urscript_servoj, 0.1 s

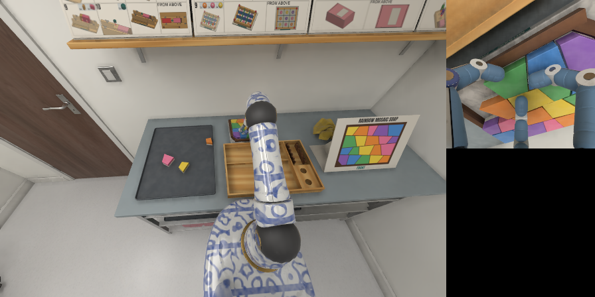R joints -4 57 -18 68 18 55 -47, 656 -60 45, 4 0 -100, 86 52 4, 38, tips 0 -30 133, 16 10 129, -27 17 135. Torso joints 588. Base. Camera 15 146 745, 61 -4 -79, -6 -100 0
servoj([-0.0668, 0.9977, -0.3096, 1.1859, 0.3215, 0.9614, -0.8247])
rq_move(187)
set_thumb([0.000, -0.030, 0.133])
set_index([0.016, 0.010, 0.129])
set_middle([-0.027, 0.017, 0.135])
set_torso([0.588])
set_base([0.000, 0.000, 0.0000])

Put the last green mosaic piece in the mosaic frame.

servoj([-0.0664, 0.9966, -0.3097, 1.1873, 0.3212, 0.9611, -0.8252])
rq_move(168)
set_thumb([0.000, -0.035, 0.135])
set_index([0.025, 0.015, 0.133])
set_middle([-0.032, 0.020, 0.142])
set_base([0.000, 0.000, -0.0001])
